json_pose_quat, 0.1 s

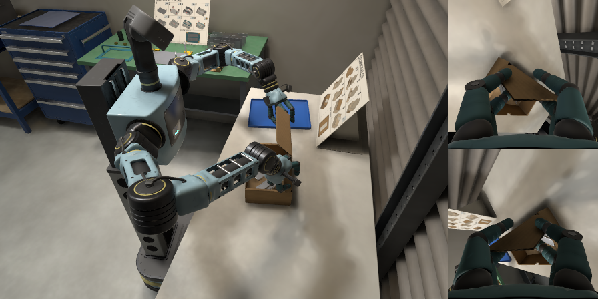R 508 -139 979, 40 47 -79, -50 -61 -62, 32, tips 18 -23 131, 19 25 131, -19 23 131, -19 -23 131. L 501 149 978, 43 -45 -78, 53 -58 62, 32, tips 19 23 131, 19 -26 132, -19 -23 131, -19 23 131. Base. Camera 437 -798 1687, -14 73 -67, 99 14 -6
{"right": {"position": [0.508, -0.139, 0.979], "rotation": [0.306, -0.888, 0.322, -0.116], "gripper": 0.032, "thumb": [0.018, -0.023, 0.131], "index": [0.019, 0.025, 0.131], "middle": [-0.019, 0.023, 0.131], "ring": [-0.019, -0.023, 0.131]}, "left": {"position": [0.501, 0.149, 0.978], "rotation": [0.304, 0.879, 0.346, 0.125], "gripper": 0.032, "thumb": [0.019, 0.023, 0.131], "index": [0.019, -0.026, 0.132], "middle": [-0.019, -0.023, 0.131], "ring": [-0.019, 0.023, 0.131]}, "base": [0.000, 0.000, 0.000]}

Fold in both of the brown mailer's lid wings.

{"right": {"position": [0.502, -0.130, 0.979], "rotation": [0.289, -0.834, 0.442, -0.160], "gripper": 0.028, "index": [0.019, 0.023, 0.131]}, "left": {"position": [0.495, 0.140, 0.978], "rotation": [0.285, 0.822, 0.465, 0.166], "gripper": 0.029, "index": [0.019, -0.022, 0.131]}}
